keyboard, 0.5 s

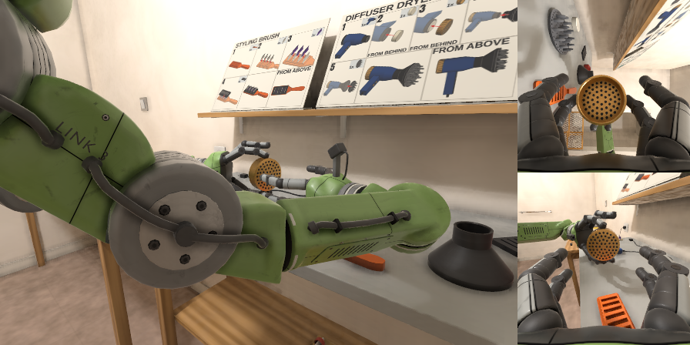R 59 153 567, -54 0 84, 84 0 54, 104, tips 18 -60 146, 18 60 147, -18 60 147, -18 -60 147. L 7 149 660, 97 0 -25, 0 -100 0, 102, tips 18 59 146, 18 -59 147, -18 -46 149, -18 40 150. Base. Camera 293, -1 22 97, 100 4 0

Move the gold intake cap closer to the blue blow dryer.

R> a25 r1 w35 q1 x14 thumb 0 6 0 index 0 -9 0 middle 0 -9 0 ring 0 9 0 L> x1
